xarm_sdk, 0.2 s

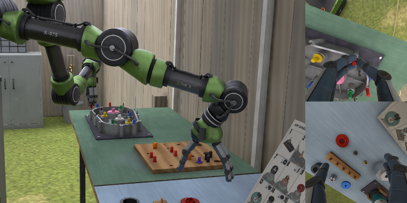R 706 -236 134, 0 -1 -100, 94 -34 0, 126, tips 0 -75 146, 12 74 147, -12 74 147. L 125 753 103, 5 -5 -100, -57 82 -7, 0, tips 0 9 145, 12 -7 146, -12 -9 147. Base. Camera 668 -1392 567, -10 97 -20, 99 11 3
right.set_servo_cartesian([706.0, -236.0, 133.9, 180.0, 0.4, 70.2])
right.set_gripper_position(850)
right.move_thumb(0.0, -74.9, 145.6)
right.move_index(11.5, 73.6, 146.7)
right.move_middle(-11.5, 73.6, 146.7)
left.set_servo_cartesian([125.5, 752.9, 102.7, -176.2, 0.6, -145.1])
left.set_gripper_position(0)
left.move_thumb(0.0, 8.9, 145.2)
left.move_index(11.5, -6.8, 146.2)
left.move_middle(-11.5, -9.2, 146.6)
base.move(0.0, 0.0, 0.0)

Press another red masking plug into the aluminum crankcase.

right.set_servo_cartesian([706.2, -236.0, 133.9, 180.0, 0.4, 70.2])
left.set_servo_cartesian([125.2, 752.4, 96.7, -176.2, 0.9, -145.2])
left.move_thumb(0.0, 6.2, 144.7)
left.move_index(11.5, -5.3, 145.7)
left.move_middle(-11.5, -5.7, 145.8)
